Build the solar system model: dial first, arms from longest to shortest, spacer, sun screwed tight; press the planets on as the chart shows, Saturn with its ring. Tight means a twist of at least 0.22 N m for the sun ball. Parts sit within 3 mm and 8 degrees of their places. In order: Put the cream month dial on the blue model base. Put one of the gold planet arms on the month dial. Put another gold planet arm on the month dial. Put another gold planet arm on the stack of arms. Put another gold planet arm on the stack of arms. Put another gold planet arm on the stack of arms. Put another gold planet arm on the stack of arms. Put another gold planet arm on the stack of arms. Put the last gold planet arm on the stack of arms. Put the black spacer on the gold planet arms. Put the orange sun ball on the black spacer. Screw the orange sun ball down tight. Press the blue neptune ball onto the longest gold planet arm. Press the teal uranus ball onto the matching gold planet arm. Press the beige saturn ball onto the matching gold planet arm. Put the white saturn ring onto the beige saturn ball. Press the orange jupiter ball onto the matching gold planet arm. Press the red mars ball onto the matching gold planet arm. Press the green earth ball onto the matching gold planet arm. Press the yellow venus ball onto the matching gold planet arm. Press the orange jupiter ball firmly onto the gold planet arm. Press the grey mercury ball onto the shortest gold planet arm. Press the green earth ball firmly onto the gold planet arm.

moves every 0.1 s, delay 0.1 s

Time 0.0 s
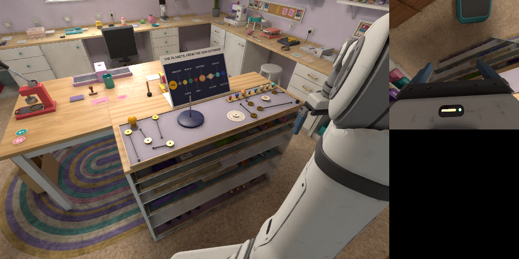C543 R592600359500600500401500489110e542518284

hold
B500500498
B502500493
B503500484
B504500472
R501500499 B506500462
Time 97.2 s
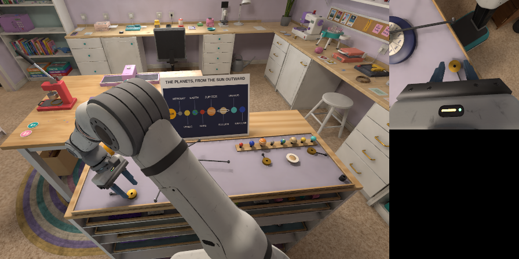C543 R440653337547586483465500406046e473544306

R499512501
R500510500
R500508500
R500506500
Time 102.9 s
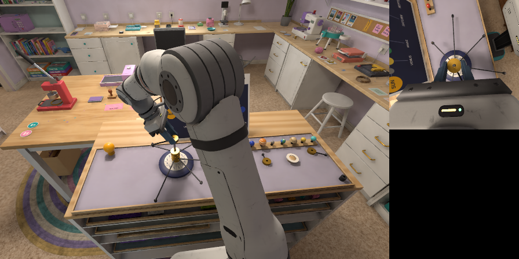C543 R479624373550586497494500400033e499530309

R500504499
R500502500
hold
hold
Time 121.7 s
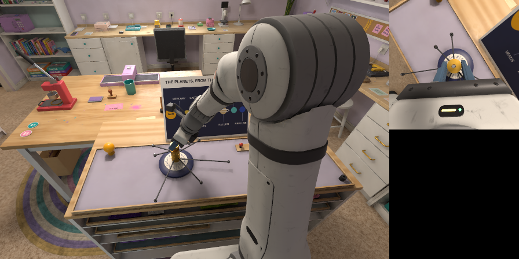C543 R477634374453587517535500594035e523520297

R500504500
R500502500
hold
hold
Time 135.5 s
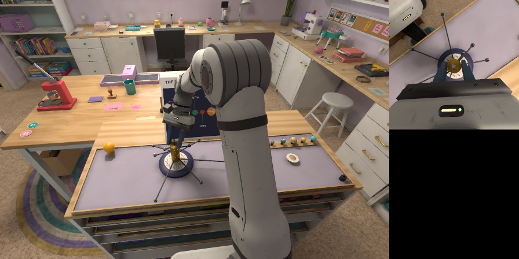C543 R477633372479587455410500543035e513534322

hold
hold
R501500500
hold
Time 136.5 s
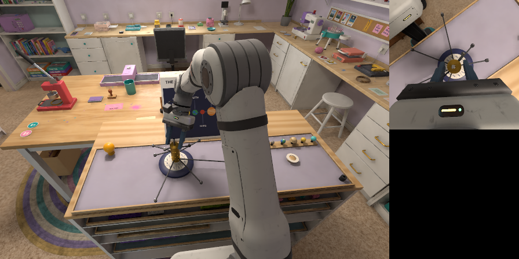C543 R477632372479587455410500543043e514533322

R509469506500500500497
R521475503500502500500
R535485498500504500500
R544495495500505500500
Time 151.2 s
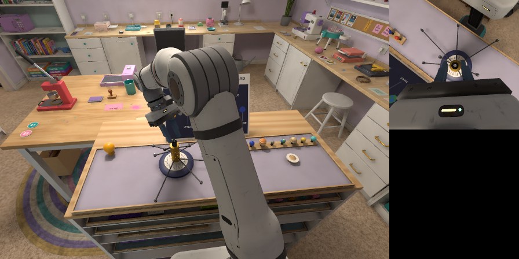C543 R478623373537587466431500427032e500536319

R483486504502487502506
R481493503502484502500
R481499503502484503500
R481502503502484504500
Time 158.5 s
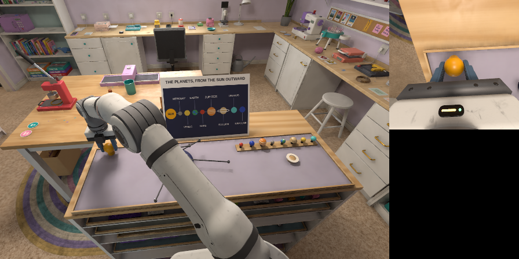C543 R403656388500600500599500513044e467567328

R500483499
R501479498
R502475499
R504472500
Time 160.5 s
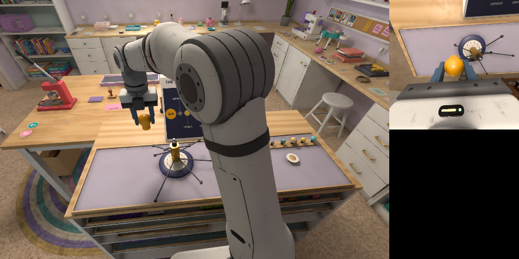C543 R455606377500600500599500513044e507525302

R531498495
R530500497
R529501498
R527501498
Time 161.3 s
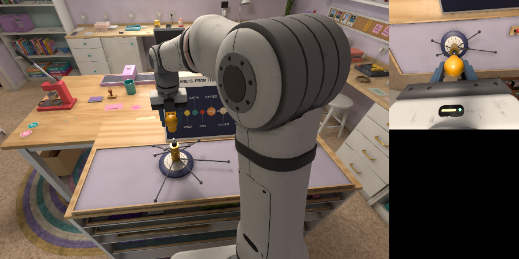C543 R478607374500600500599500513044e517520294

hold
hold
R500502499
R499505498
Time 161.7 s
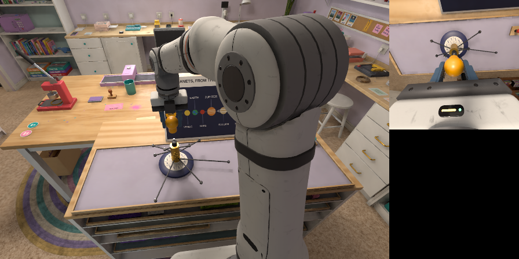C543 R478608374500600500599500513044e517520295

R499509499
R500511499
R501511499
R501510499
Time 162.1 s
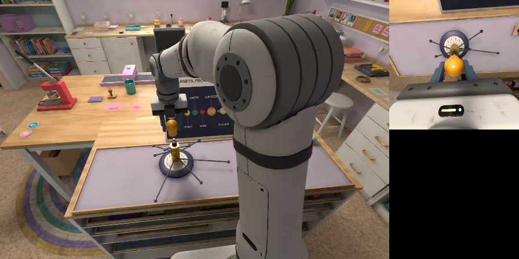C543 R478612373500600500599500513044e517520295

R500508500
R500506500
R500505500
R500503499
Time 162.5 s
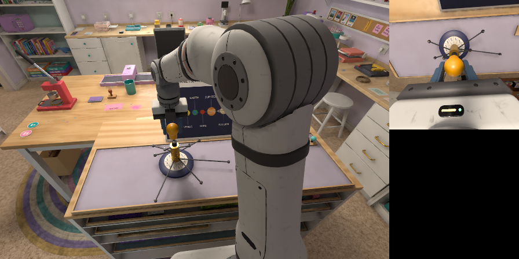C543 R478615373500600500599500513044e516521296

hold
R500500500
hold
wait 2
R500501499
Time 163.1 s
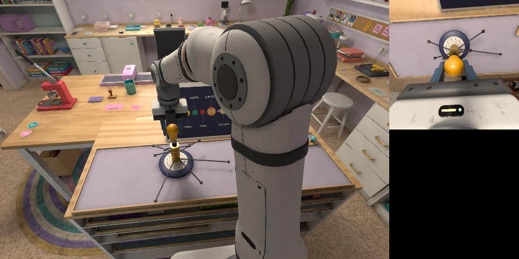C543 R478616373500600500599500513044e516521296

R500503499
R500503500
R500503501
R500503500
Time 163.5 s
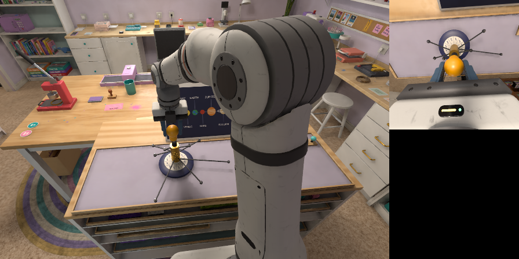C543 R478617373500600500599500513044e516521297

R501502500
R500502500
hold
hold
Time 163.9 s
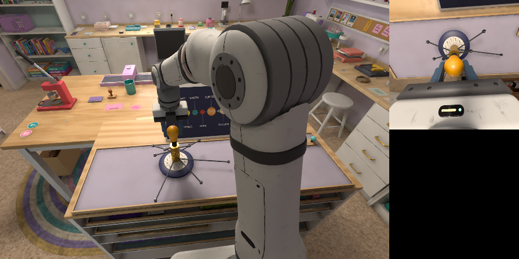C543 R478618373500600500599500513044e516521297

hold
R500500500
R500501500
R500502500
R500502500
hold
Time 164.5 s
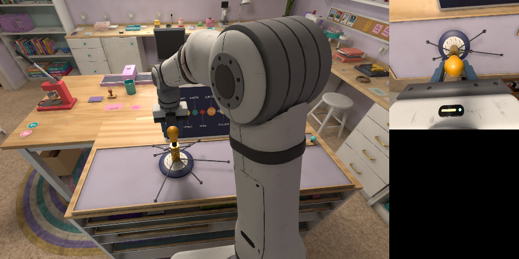C543 R478619373500600500599500513044e515521297

hold
hold
R500501500
R500502499
R500503499
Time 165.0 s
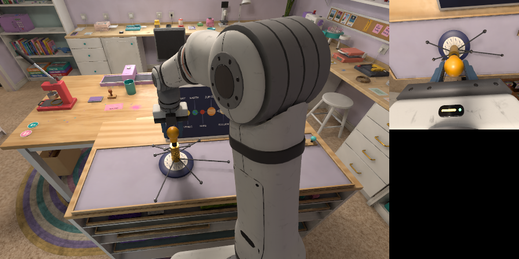C543 R478620373500600500599500513044e515521298

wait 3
R500501499
R500501500
R500503500
R500504500
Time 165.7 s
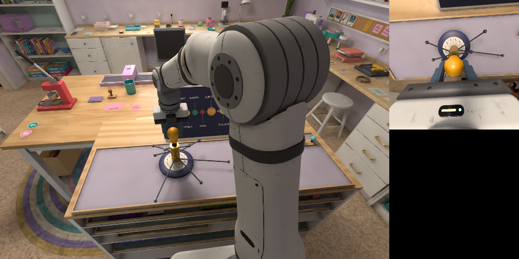C543 R478620373500600500599500513044e515521298

hold
hold
R500504500500517500500
R500504500500533500500
R500504500500539500500
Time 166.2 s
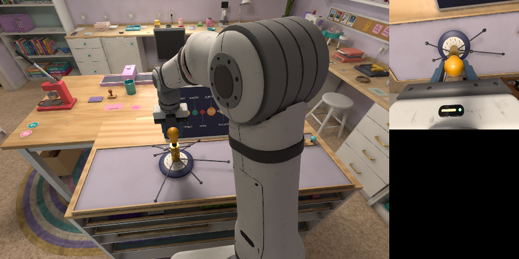C543 R478620373500600500600500503044e515521298

R500504500500540500500
R500504500500540500500
R500504500500540500500
R500504500500540501500
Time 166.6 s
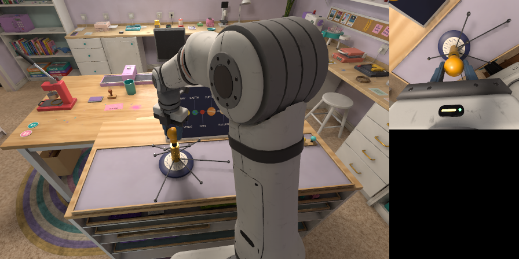C543 R478620373500600500585500447044e515522298

R500504500500540501500
R500504500500540500500
R501504499500540500500
R501504500500540500500
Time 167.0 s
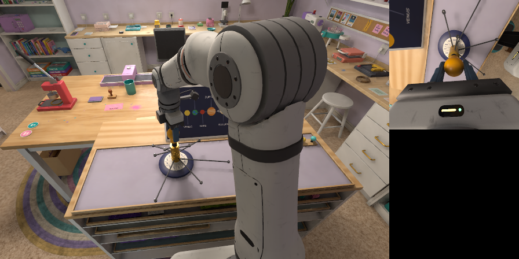C543 R478620373500600500540500408044e515522298

R501504500500540500500
R501503500500541500500
R501503499500538500500
R501503499500523500500
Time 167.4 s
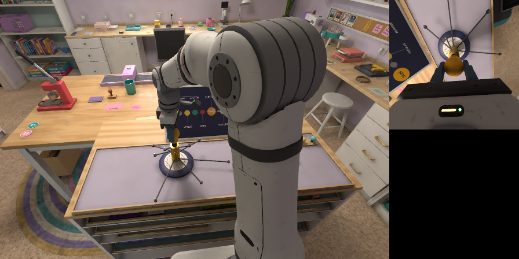C543 R478620373500600500481500402044e515522298

R501503499500508500500
hold
hold
R501503499500521500500
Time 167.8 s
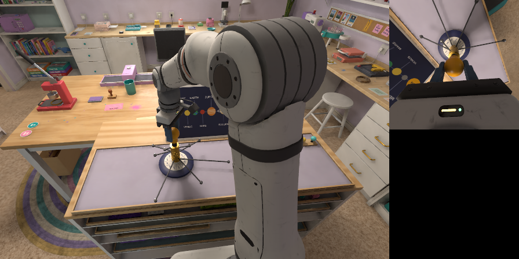C543 R478620373500600500462500408044e515522298

R501503499500541500500
R501503499500547500500
R501503499500547500500
R501503499500548500500
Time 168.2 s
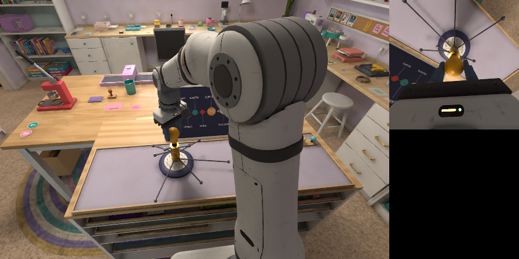C543 R478620374500600500424500435044e515522298

R501503499500548500500
R500503499500548500500
R500503499500548500500
R500503498500548500500
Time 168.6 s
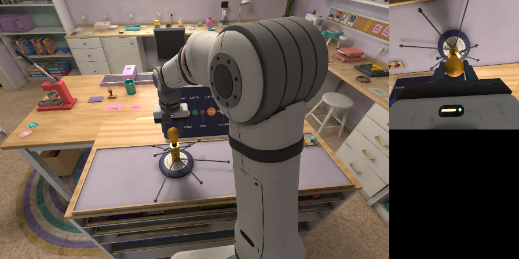C543 R478620374500600500400500501044e515522298

R500503498500545500500
R500503498500528500500
R500503498500510500500
hold
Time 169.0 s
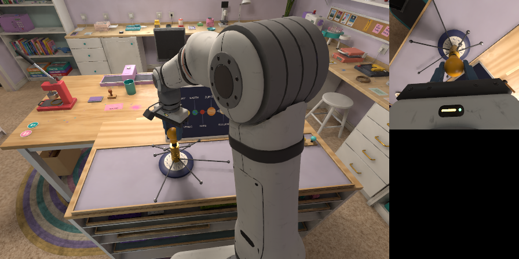C543 R478620374500600501418500557044e515522298

hold
R499503498499521500500
R499503498499541500500
R499503498500547500500
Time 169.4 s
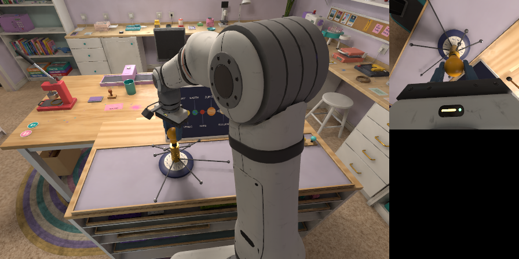C543 R478620374500600501426500568044e515522298

R499503499500547500500
R499503499500548500500
R499503499500548500500
R499503499500548501500
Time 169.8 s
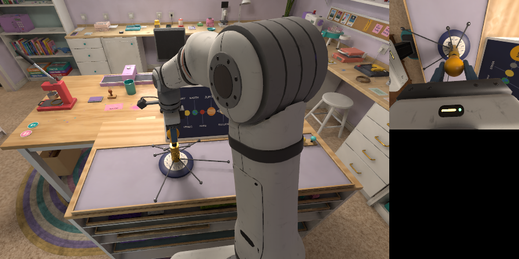C543 R478620374501600500488500599044e515522298

R499502499500548501500
R499502499500548500500
R499502500500545500500
R499502500500528500500
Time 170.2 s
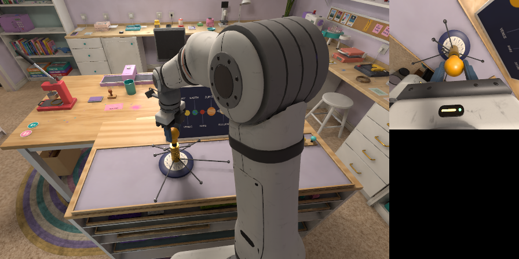C543 R478620373500600500557500582044e515522298

R499502500500510500500
hold
hold
R499502500500501500514
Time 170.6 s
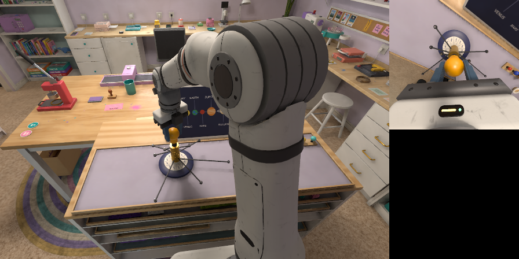C543 R478620373500600500575500566044e515522298

R499502500500501500512
R499502500500500500500
hold
R501499500500487500500
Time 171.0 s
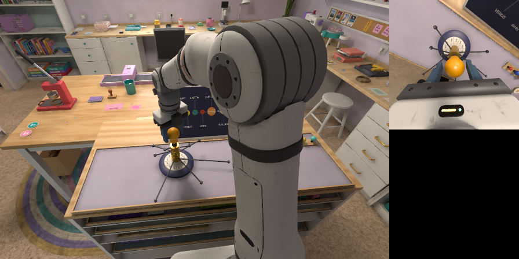C543 R478621373500600500576500565056e515522298

R501500500500466500500
R500500500500451500500
R500500500500447500500
R499499500500446500500
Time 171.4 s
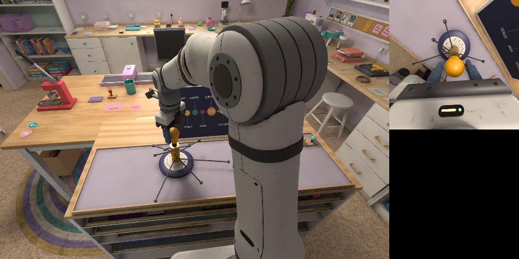C543 R478621373500600500540500591056e515522298

R499500500500446500500
R500500500500446500500
R501501500500446500500
R501500500500446500500
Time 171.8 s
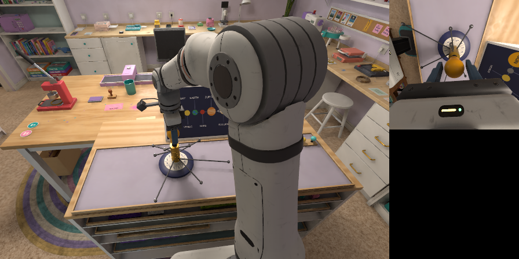C543 R478621373500600500461500592056e515522298

R501500500499446500500
R500500500500446499500
R500500500500446500500
R500500499500446500500
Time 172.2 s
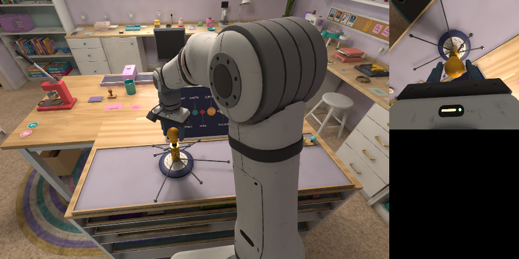C543 R478621373500600500406500534056e515522298

R501500500500446500500
R500500500500445500500
R500499500500446500500
R500499499500446499500
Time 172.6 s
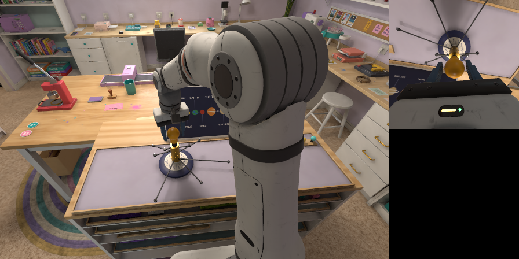C543 R478621373500600500411500454056e515522298

R500500499500446499500
R499500500500446500500
R500500500500446500500
R500500500500446500500
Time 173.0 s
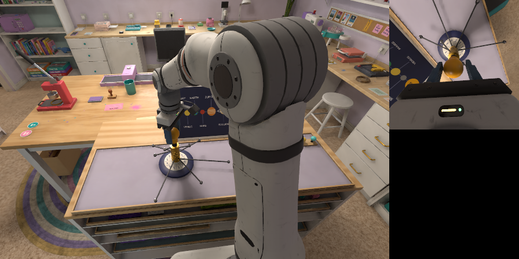C543 R478621373500600500473500404056e515522298

R500500500500446500500
R500499500500446500500
R500499500500446500500
R500500500500446500500
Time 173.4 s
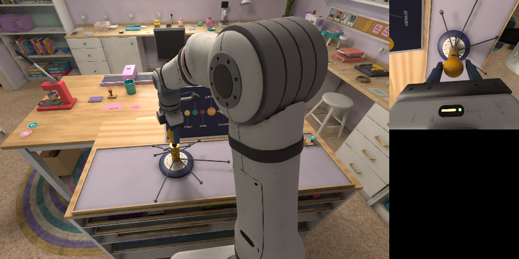C543 R478621373500600500552500415056e515522298

R500500500500446500500
R501500500500446500500
R501500500500446500500
R500500500500458500500
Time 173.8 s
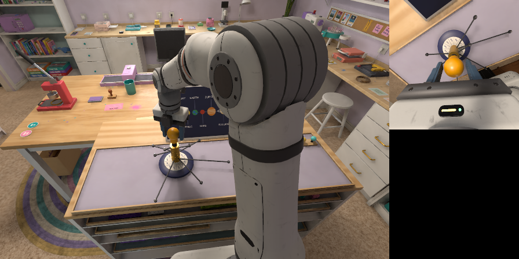C543 R478621373500600500598500480056e515522298

R500500500500480500500
R500500500500495500500
hold
hold
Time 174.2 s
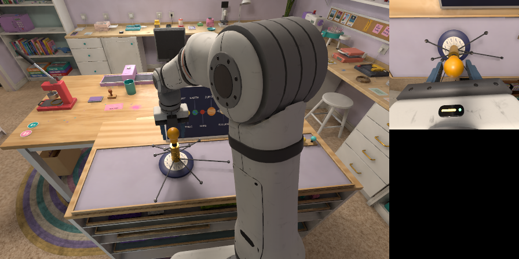C543 R478621373500600500598500518056e515522298

R500500499500500500497
hold
hold
R500499500500500500497
hold
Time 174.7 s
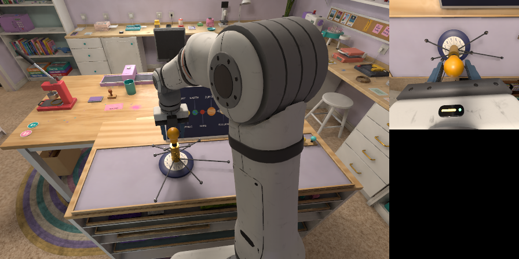C543 R478621373500600500598500518050e515522298

R500500500500500500497
hold
R500500500500500500497
hold
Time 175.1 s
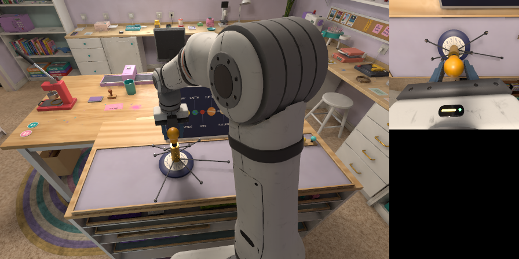C543 R478621373500600500598500518046e515522298

R500500500500500500497
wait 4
R500500501500513500500
R500500501500534500500
R500500501500549500500
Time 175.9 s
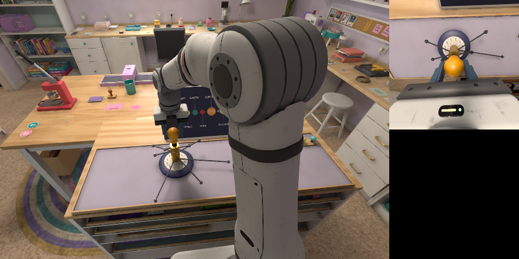C543 R478621373500600500599500511045e515522298

R501500500500554500500
R501500500501555500500
R501500500501555500500
R501500500500555500500
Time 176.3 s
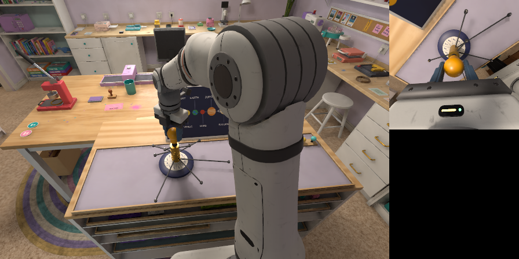C543 R478621373500600500579500438045e515522298

R502500500500555500500
R502500499500555500500
R502500499500554500500
R502500499500554500500
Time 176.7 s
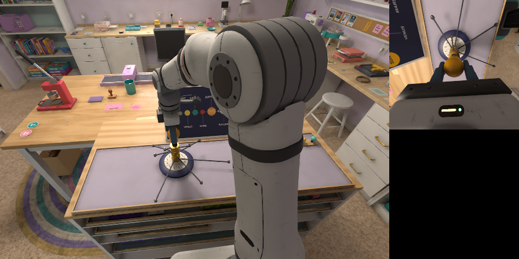C543 R478621373500600500508500400045e515522298

R502499499500555500500
R502499499500555500500
R502499498500555500500
R502499498500555500500
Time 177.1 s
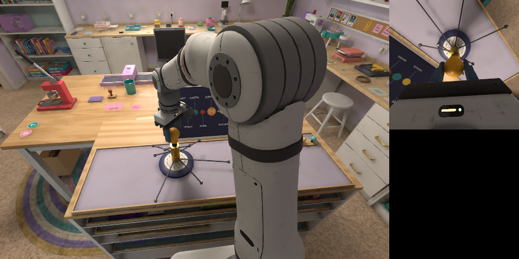C543 R478621373500600501433500426045e515522298

R502499498500555500500
R502500498500554500500
R501500498500554500500
R501500497499555500500
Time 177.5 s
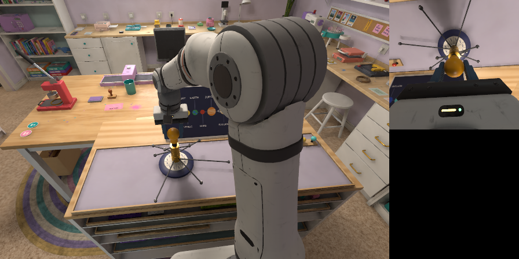C543 R478621374500600501400500498045e515522298

R501500497499555501500
R500500497500555500500
R500500498500555500500
R500500498500554500500
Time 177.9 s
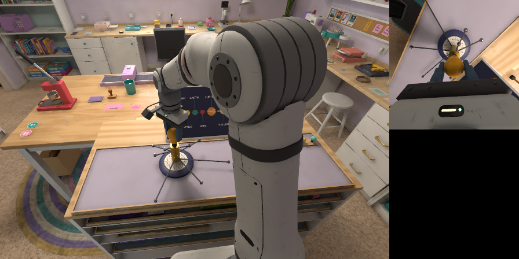C543 R478621373501600500431500572045e515522298

R500499498500554500500
R499499498500555500500
R499499499500555500500
R499499499500554500500
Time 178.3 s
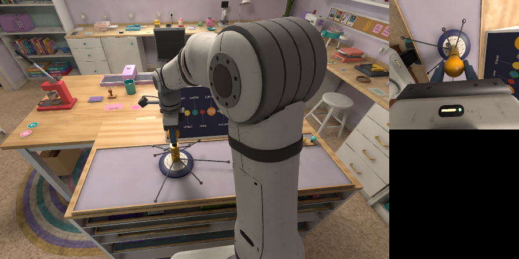C543 R478621373501600500506500600045e515522298

R499500499501554500500
R500500500501542500500
R500500500500520500500
R500500500500505500500
